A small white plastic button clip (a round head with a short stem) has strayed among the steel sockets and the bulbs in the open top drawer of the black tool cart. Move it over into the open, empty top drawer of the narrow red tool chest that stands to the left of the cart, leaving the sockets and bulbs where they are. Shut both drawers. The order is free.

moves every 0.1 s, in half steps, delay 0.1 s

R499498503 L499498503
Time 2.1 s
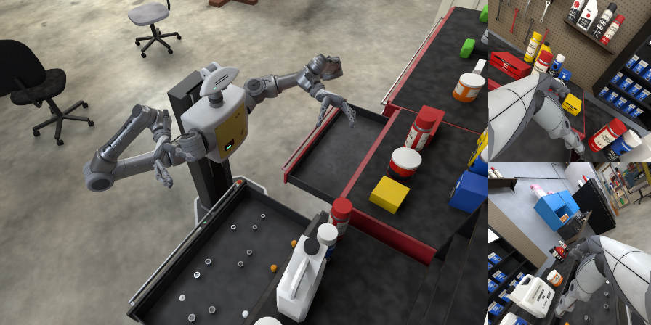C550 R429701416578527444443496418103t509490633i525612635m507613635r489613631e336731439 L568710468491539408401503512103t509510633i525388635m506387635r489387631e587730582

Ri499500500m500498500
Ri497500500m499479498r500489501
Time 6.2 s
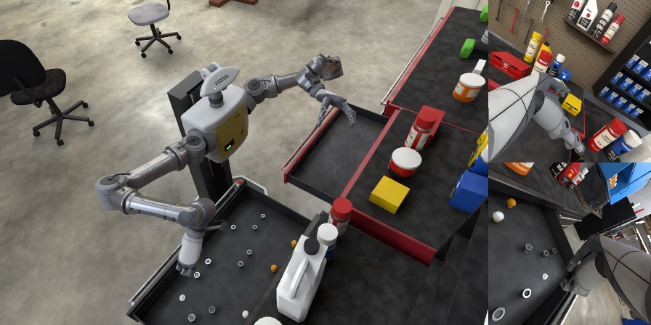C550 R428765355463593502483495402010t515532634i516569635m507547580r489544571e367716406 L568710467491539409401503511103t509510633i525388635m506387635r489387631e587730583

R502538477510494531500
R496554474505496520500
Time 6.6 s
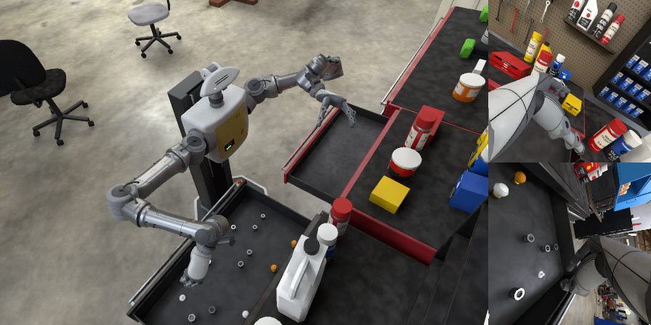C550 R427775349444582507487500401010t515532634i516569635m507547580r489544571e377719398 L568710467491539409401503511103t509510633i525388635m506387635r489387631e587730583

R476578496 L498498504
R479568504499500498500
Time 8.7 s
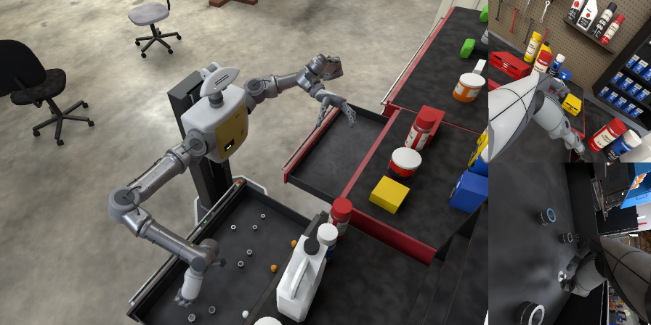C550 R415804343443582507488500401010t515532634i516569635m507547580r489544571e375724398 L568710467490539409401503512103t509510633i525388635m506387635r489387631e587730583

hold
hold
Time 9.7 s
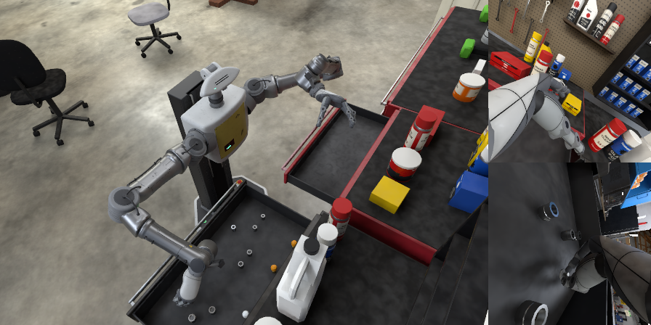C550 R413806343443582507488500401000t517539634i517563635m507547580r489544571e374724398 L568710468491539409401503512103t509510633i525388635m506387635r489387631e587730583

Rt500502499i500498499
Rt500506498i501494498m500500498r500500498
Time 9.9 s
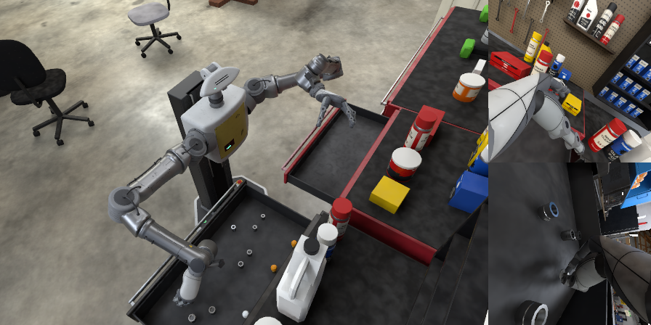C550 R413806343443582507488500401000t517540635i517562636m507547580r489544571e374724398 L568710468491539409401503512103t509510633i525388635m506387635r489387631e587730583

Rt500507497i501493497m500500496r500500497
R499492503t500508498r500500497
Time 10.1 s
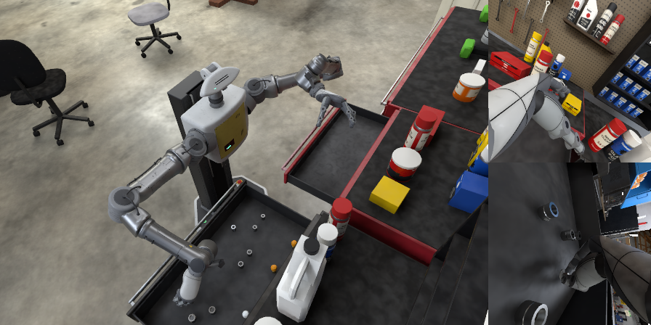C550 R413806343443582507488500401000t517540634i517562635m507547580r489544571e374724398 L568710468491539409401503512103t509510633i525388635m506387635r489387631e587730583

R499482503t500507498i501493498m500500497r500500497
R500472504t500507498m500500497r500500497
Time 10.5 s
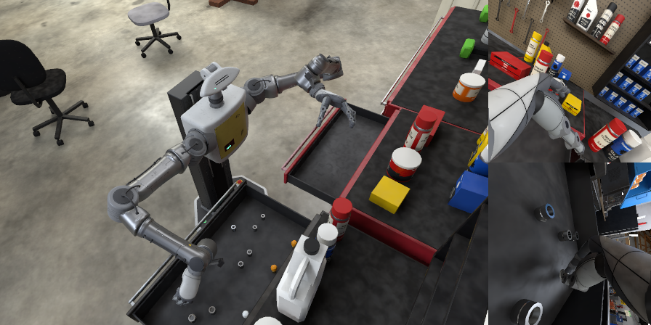C550 R413803343443582507488500401000t517541634i517561635m507547575r490544566e373723399 L568710467490539409401503512103t509510633i525388635m506387635r489387631e587730583

R506436506t500507498m500500497r500501497
R502422511
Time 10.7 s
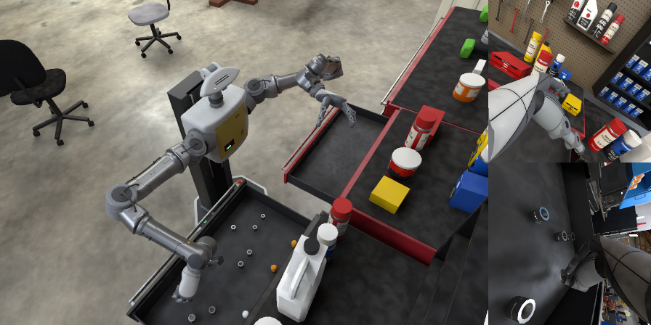C550 R414798344443582507488500401000t517541634i517561636m507547574r490544565e372722400 L568710468491539409401503512103t509510633i525388635m506387635r489387631e587730583

R499414514t500507498m500500497
R495416515t500507498m500501498r500501499
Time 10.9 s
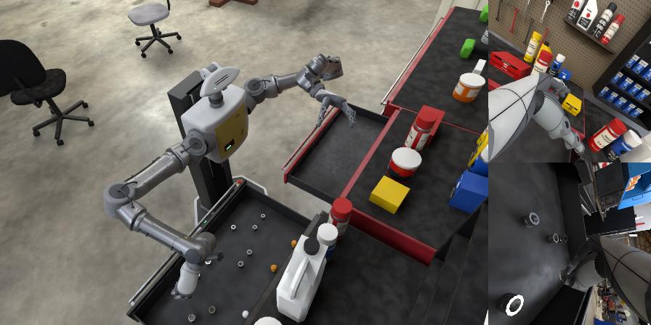C550 R414790344443582507488500401000t517541634i517561636m507547572r489544563e371720402 L568710467491539409401503512103t509510633i525388635m506387635r489387631e587730583

R494424513t500507498
R492446510t500507498
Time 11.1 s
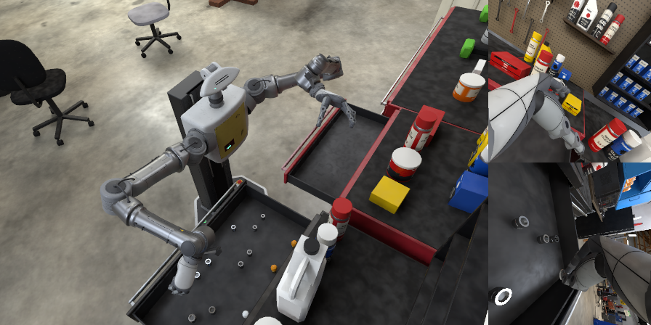C550 R414781346443582506488500401000t517541634i517561636m507548571r489545562e368718404 L568710468491539409401503512103t509510633i525388635m506387635r489387631e587730583

R496474505t500507498m500500499
Rt500507498
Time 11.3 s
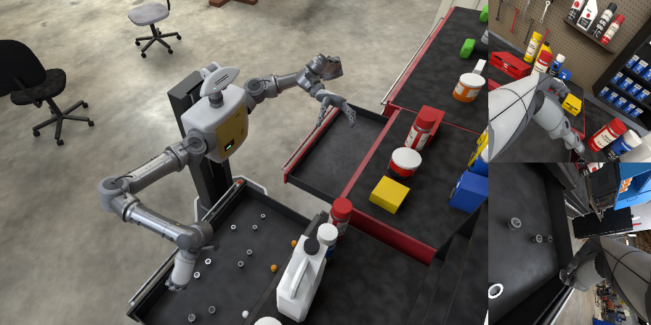C550 R413775347443582506488500401000t517541634i517561636m507548570r489545562e367717406 L568710468491539409401503512103t509510633i525388635m506387635r489387631e587730583

Rt500507498
Rt500507498
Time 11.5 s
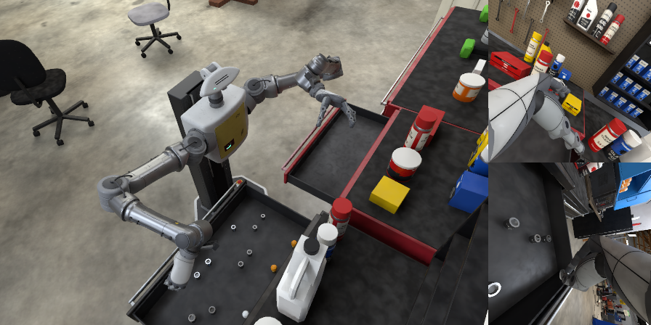C550 R413774347443582507488500401000t517541634i517561636m507548570r489545562e367717406 L568710468491539409401503512103t509510633i525388635m506387635r489387631e587730583

R500496504t499507498 L499496506
R500490504t499507498e504494495 L499490506e500494500
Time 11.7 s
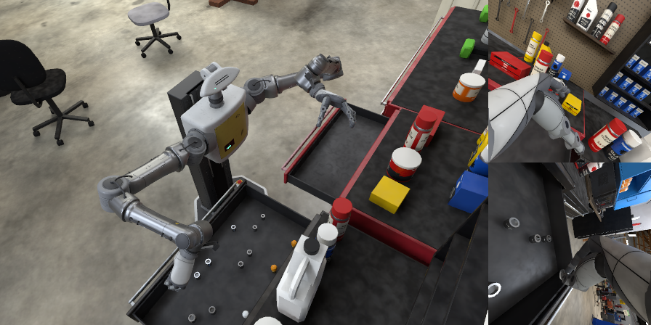C550 R413774347443582507488500401000t517541634i517561636m507548569r489545562e367717406 L568710467490539409401503512103t509510633i525388635m506387635r489387631e587730583

R499480503t499507498e504484495 L499482503e502484499
R499470503t499507498e504474495 L499472503e501476497
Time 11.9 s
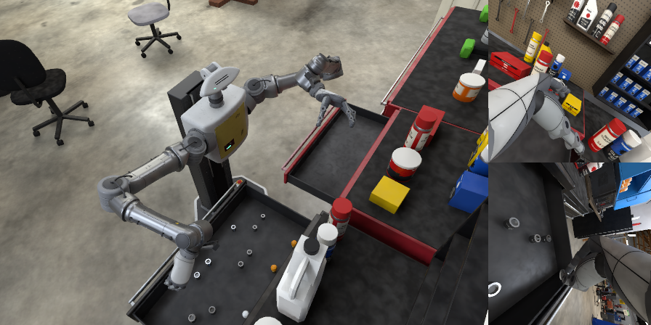C550 R413774347443582507488500401000t517541634i517561636m507548569r489545562e367716406 L568709468490539409401503512103t509510633i525388635m506387635r489387631e587729583

R499464503t499507498e505466497 L499466503e502468499
R499456503t499507498e505460497 L500456504e500460500
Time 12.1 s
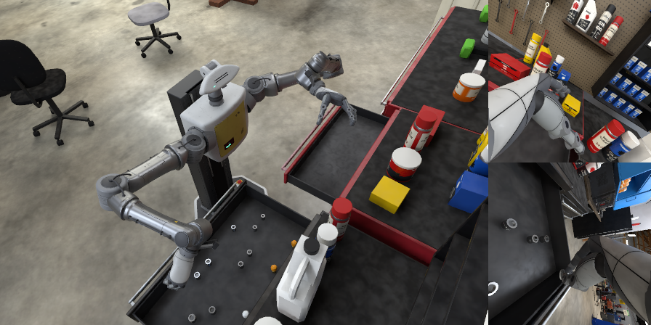C550 R413771347443582507488500401000t517541634i517561636m507548569r489545562e367713406 L568706467490539409401503512103t509510633i525388635m506387635r489387631e587727582

R498448504t499507498e503458498 L499448506e501456497
R498444504t499507498e503458498 L499446506e500454496
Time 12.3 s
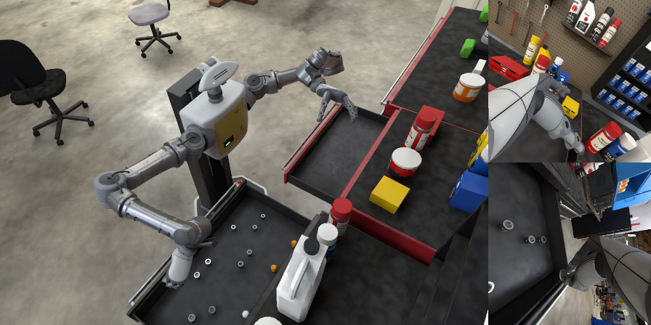C550 R413766347443582507488500401000t517541634i517561636m507548569r489545562e367709406 L568702467490539409401503512103t509510633i525388635m506387635r489387631e587722583

R499448503t499507498e505460497 L499450503e500456496
R501456502t499507498e506462494 L499458503e501462497
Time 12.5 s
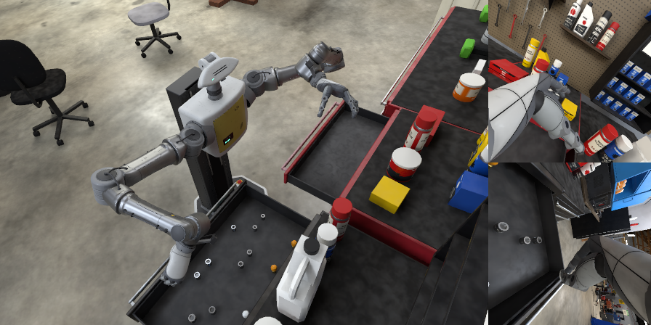C550 R413760347443582507488500401000t517541634i517561636m507548569r489545562e367704406 L568696468490539409401503512103t509510633i525388635m506387635r489387631e587717582

R499460503t499507498e506462494 L499460503e502464499
R499456503t499507498e504458495 L499458503e502460499
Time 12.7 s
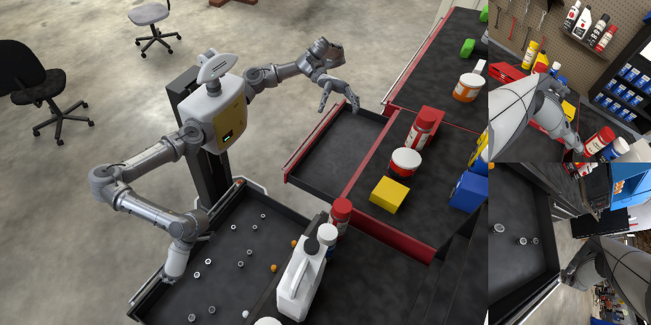C550 R413756347443582507488500401000t517541634i517561636m507548569r489545562e367700406 L568691468491539409401503511103t509510633i525388635m506387635r489387631e587712582

R499456506t499507498e505456497 L499456506e500458500
R499454506t499507498e505458497 L499454506e500458500
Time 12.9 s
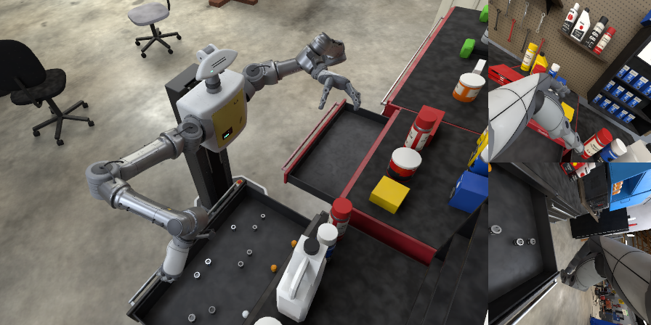C550 R413751346443582507488500401000t517541634i517561636m507548569r489545562e367695406 L568687467490539409401503512103t509510633i525388635m506387635r489387631e587708582

R499456503t499507498e505460497 L500456504e501462497
R499456503t499507498e504462495 L499456503e501462497
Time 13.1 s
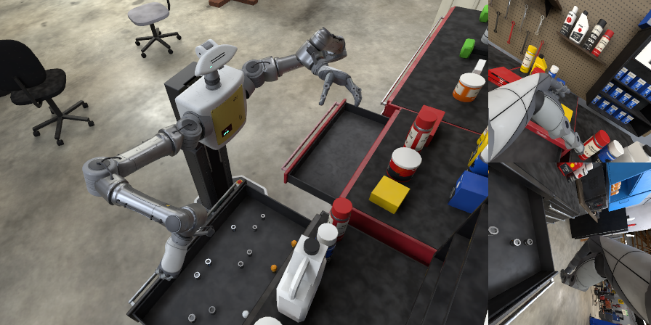C550 R413746347443582507488500401000t517541634i517561636m507548569r489545562e367690406 L568682468491539409401503512103t509510633i525388635m506387635r489387631e587703582

R499458503t499507498e504462495 L499458503e501462497
R499454503t499507498e504460495 L499456503e500460500
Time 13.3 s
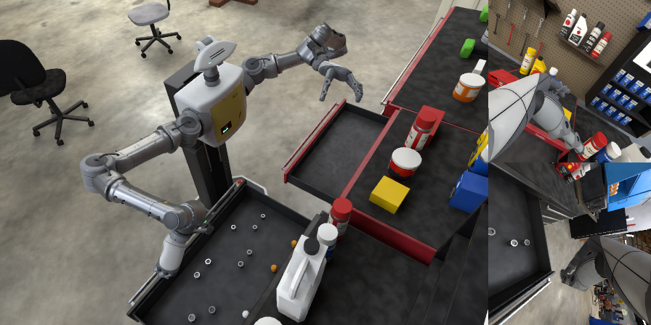C550 R413742347443582507488500401000t517541635i517561636m507548569r489545562e367686406 L568678467490539409401503512103t509510633i525388635m506387635r489387631e587699582

R499456503t499507498e506458494 L499458506e500460500
R500454504t499507498e507456496 L499456506e500460500
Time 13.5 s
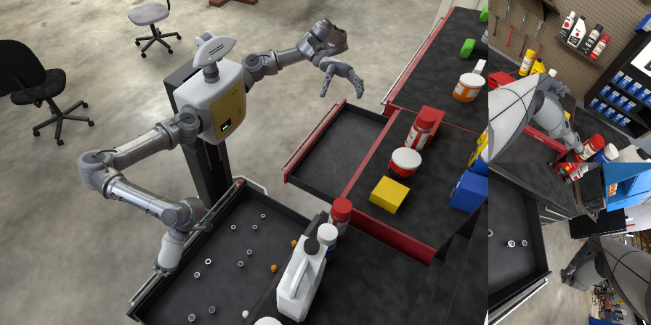C550 R413737347443582507488500401000t517541635i517561636m507548569r489545562e367681406 L568673467490539409401503512103t509510633i525388635m506387635r489387631e587694582

R500454504t499507498e505458497 L500456504e502460499
R498454504t499507498e504460495 L500456504e501460497
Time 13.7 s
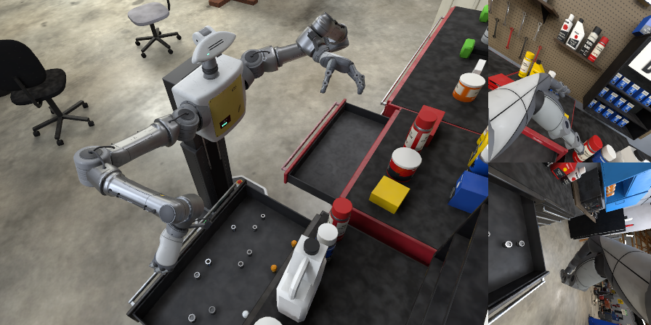C550 R413733347443582507488500401000t517541635i517561636m507548569r489545562e367676406 L568668468491539409401503512103t509510633i525388635m506387635r489387631e587689582

R499454503t499507498e504460495 L499456503e501460497
R499454503t499507498e506458494 L498454504e501458497
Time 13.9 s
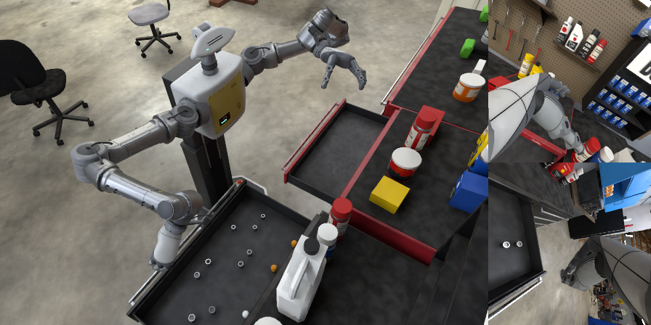C550 R413728347443582507488500401000t517541635i517561636m507548569r489545562e367672406 L568664468491539409401503511103t509510633i525388635m506387635r489387631e587685582

R499454503t499506498e507458496 L499454506e500458500
R500454504t498506498e505458497 L499456506e500460500
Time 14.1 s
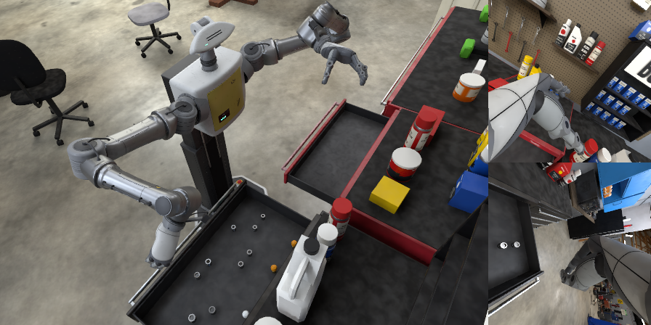C550 R413723347443582507488500401000t517541635i517561636m507548569r489545562e367667406 L568659467490539409401503512103t509510633i525388635m506387635r489387631e587680582

R499458506t498507498e505460497 L500458504e501462497
R499458503t498507498e504462495 L499460503e501462497
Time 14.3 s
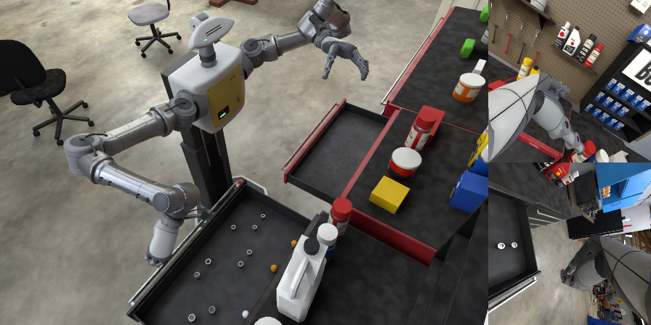C550 R413719347443582507488500401000t517541635i517561636m507548569r489545562e367663406 L568654468491539409401503512103t509510633i525388635m506387635r489387631e587675582

R499456503t498507498e506462494 L499458503e501462497
R499458503t498507498e506460494 L499460506e502462499
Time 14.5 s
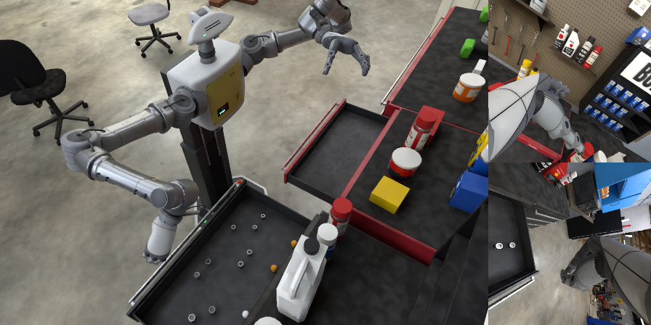C550 R413714347443582507488500401000t517541635i517561636m507548569r489545562e367658406 L568650467491539409401503512103t509510633i525388635m506387635r489387631e587671582

R499466506t498507498e506460494 L499466506e501466502
R500474504t498507498e506468494 L500476504e501474502
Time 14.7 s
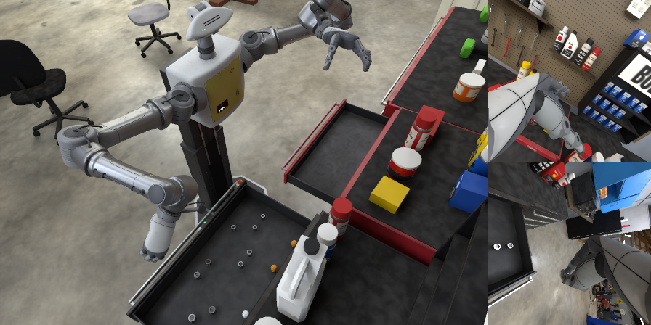C550 R413710346443582507488500401000t517541635i517561636m507548569r489545562e367654406 L568646467490539409401503512103t509510633i525388635m506387635r489387631e587667582

R500484504t498507497i501493497e506484494 L500486504
Rt498507497
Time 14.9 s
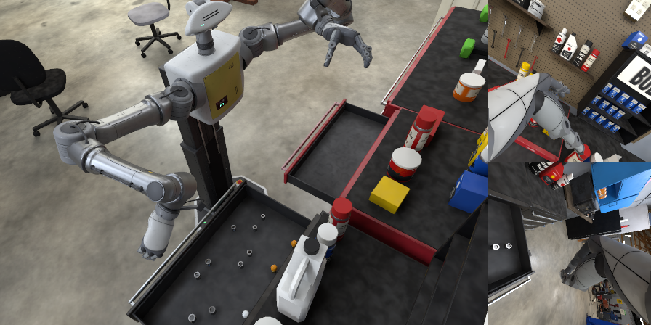C550 R413707347443582507488500401000t517541635i517561636m507548569r489545562e367650406 L568643467491539409401503512103t509510633i525388635m506387635r489387631e587663583

R499496503t498507498
Rt498507498i501493498
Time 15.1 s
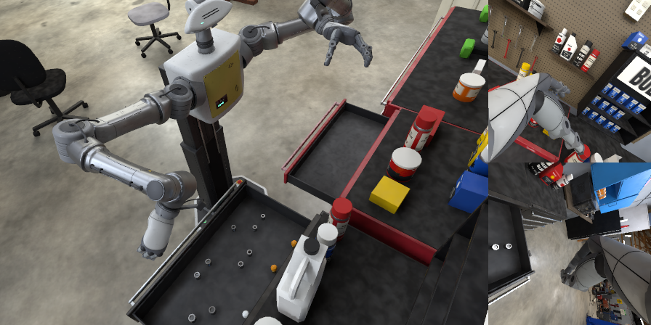C550 R413707347443582507488500401000t517541634i517561635m507548569r489545562e367649406 L568643468491539409401503511103t509510633i525388635m506387635r489387631e587663583

Rt498507498
Rt498507498
